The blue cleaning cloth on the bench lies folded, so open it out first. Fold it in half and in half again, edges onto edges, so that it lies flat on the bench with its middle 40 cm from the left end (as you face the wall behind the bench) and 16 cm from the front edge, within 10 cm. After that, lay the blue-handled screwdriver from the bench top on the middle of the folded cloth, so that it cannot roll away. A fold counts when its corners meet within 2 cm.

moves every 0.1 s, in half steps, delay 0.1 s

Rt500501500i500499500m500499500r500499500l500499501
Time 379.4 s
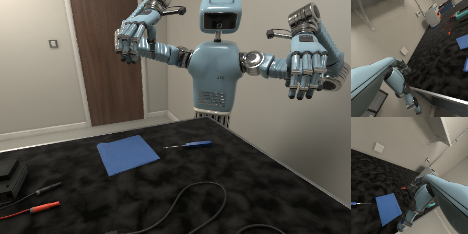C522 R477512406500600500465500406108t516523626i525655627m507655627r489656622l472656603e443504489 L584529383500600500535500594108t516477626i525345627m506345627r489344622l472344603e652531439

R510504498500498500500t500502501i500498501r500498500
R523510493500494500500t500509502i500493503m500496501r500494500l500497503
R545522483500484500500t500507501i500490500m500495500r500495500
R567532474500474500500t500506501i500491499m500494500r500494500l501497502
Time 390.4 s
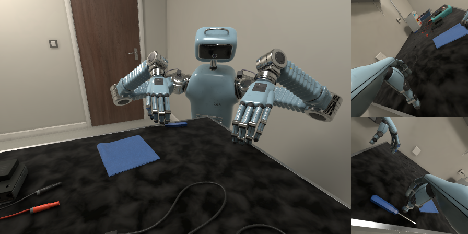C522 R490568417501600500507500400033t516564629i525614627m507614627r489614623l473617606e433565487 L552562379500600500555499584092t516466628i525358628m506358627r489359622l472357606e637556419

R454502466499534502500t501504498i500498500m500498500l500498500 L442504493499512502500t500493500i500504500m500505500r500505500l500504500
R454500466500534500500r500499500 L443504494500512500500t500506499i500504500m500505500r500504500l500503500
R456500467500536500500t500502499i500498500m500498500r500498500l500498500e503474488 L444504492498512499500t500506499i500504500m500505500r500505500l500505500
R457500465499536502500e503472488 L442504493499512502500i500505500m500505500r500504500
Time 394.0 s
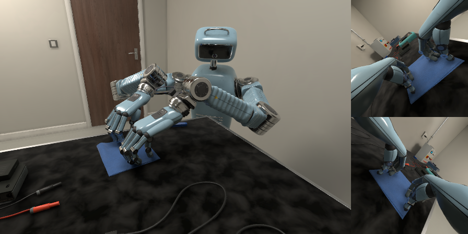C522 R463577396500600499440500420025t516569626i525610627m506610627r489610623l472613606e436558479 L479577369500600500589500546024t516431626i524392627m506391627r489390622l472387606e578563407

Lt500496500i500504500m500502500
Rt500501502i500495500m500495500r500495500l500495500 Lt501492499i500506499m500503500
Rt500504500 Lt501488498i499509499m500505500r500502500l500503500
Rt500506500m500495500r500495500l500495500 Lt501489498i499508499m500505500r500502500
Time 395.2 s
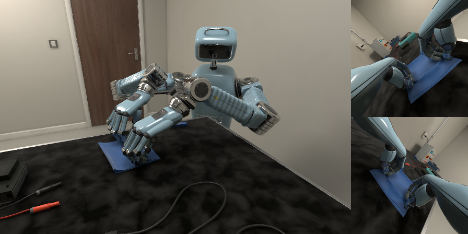C522 R463577396500600500441500420006t516574626i525597627m507597627r489596623l472598606e436558479 L479577369500600500589500546000t516415623i524404626m506402626r489405622l472402606e577563407

Ri500495500m500495500r500495500l500495500 Lt501495498
Ri500495500m500495500
Rt501503500i499499500m500499500
Rt501509497i499497498m500499499
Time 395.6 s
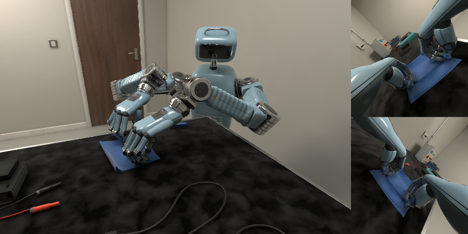C522 R463577396500600500441500420001t516575626i525592627m507592627r489591623l472593606e436558479 L479577369500600500589500546000t516415623i524404626m506402626r489405622l472402606e577563407

Rt502514495i498495497m500498498
R498506499t502514494i498494497
R496498498499500502500t502512495 L499494497499500502500
R496486498496500505500m499496499 L499484497497500505500
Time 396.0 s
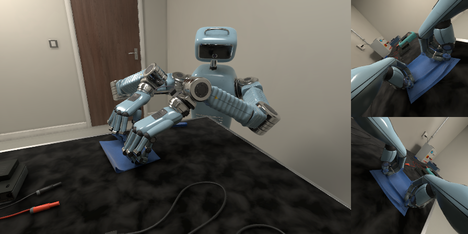C522 R463577396500600500441500420000t516578626i524591626m507593627r489590623l472593606e436558479 L479577369500600500589500546000t516415623i524404626m506402626r489405622l472402606e577563407

R494470499490500507500 L496468498494500508500
R496458500488500508500 L496458498492500512500
R496464500490500507500 L496462498495500511500
R496474498495500506500 L499476497497500507500
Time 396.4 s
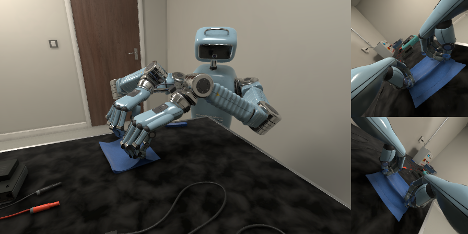C522 R462571395496600494441493420000t516578625i524592626m506593627r489590623l472593606e436556479 L478571368494600496589507546000t517414623i524406626m506402626r489405622l472402606e578562407

L498486499
hold
hold
hold
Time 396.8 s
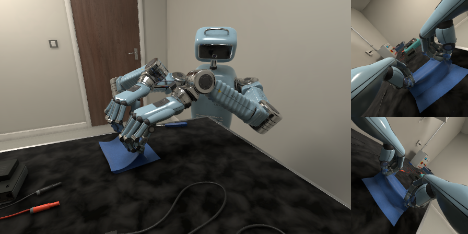C522 R461568395494599492441489420000t516578625i524592626m506593627r489590623l472593606e436555479 L478568368491599495588511546000t517414623i524406626m506402626r489405622l472402606e579562407

hold
hold
R503484499497502501500 L501486498499500502500
R505468498494502504500 L503470495497502505500
R511444496490504508500 L506444492494506513500
